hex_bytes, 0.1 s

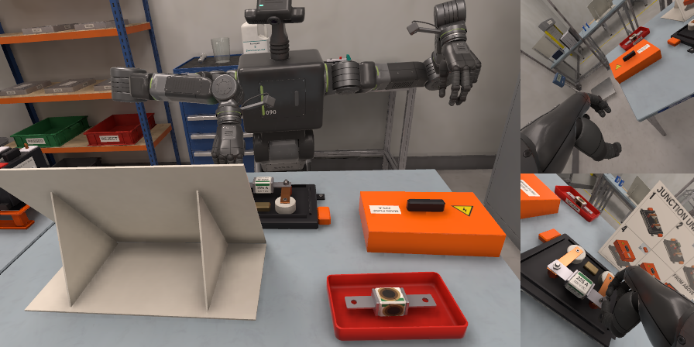R -83 399 740, 0 100 0, -2 0 -100, 2, tips 18 34 106, 19 57 108, 7 45 63, -10 43 56, -22 42 51. L 490 275 902, 0 100 0, 1 0 100, 58, tips 15 -10 124, 24 -83 125, 7 -83 125, -10 -41 66, -21 -39 59. Base. Camera 467, -4 46 89, 100 8 0

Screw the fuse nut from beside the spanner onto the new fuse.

80280280F800800800FFF800800800800800800800800800800800800800800800800800800800800800630800800800800800800800800800800800800800800800800800800
